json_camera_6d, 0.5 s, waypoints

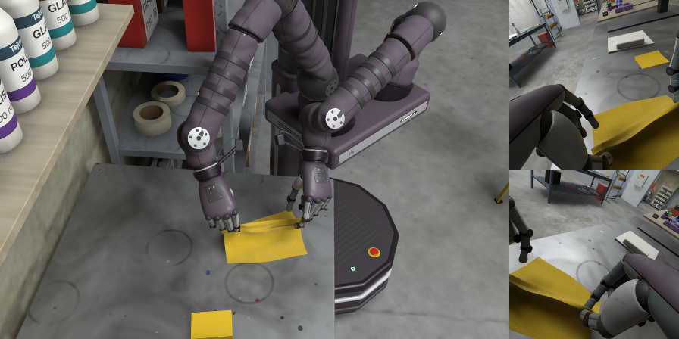R -47 137 1280, 20 65 73, 29 68 -68, 0, tips 16 31 141, 15 46 142, 7 37 68, -9 35 60, -22 35 54. L 97 115 1317, -32 73 60, -29 -68 68, 24, tips 15 -14 140, 15 -70 141, 7 -35 80, -9 -32 70, -22 -31 62. Camera 1968, 0 -71 -71
{"right": {"position": [-0.047, 0.137, 1.280], "rotation": [0.936, -0.347, 0.054, 0.290, 0.676, -0.678], "gripper": 0.000, "thumb": [0.016, 0.031, 0.141], "index": [0.015, 0.046, 0.142], "middle": [0.007, 0.037, 0.068], "ring": [-0.009, 0.035, 0.060], "little": [-0.022, 0.035, 0.054]}, "left": {"position": [0.097, 0.115, 1.317], "rotation": [-0.899, -0.045, -0.435, -0.292, -0.677, 0.675], "gripper": 0.024, "thumb": [0.015, -0.014, 0.140], "index": [0.015, -0.070, 0.141], "middle": [0.007, -0.035, 0.080], "ring": [-0.009, -0.032, 0.070], "little": [-0.022, -0.031, 0.062]}}

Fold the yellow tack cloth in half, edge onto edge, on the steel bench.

{"right": {"position": [-0.046, 0.137, 1.281], "rotation": [0.934, -0.353, 0.060, 0.298, 0.673, -0.677], "gripper": 0.000, "thumb": [0.015, 0.042, 0.138], "index": [0.017, 0.037, 0.138], "middle": [0.007, 0.037, 0.068], "ring": [-0.009, 0.035, 0.060], "little": [-0.022, 0.035, 0.054]}, "left": {"position": [0.098, 0.133, 1.330], "rotation": [-0.896, -0.044, -0.441, -0.299, -0.675, 0.675], "gripper": 0.024, "thumb": [0.015, -0.013, 0.140], "index": [0.015, -0.070, 0.140], "middle": [0.007, -0.035, 0.079], "ring": [-0.009, -0.032, 0.070], "little": [-0.023, -0.032, 0.062]}}
